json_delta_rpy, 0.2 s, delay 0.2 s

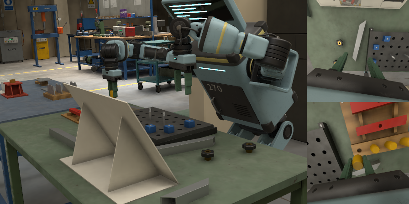R 511 -334 113, 0 0 -100, 1 -100 0, 29. L 551 256 221, 0 0 -100, -19 -98 0, 60. Base. Camera 1330 1235 465, -54 -81 -22, -82 56 -5

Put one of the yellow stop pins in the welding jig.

{"right": {"position": {"x": -11.0, "y": 36.4, "z": 1.0}, "grip": 0.00}}
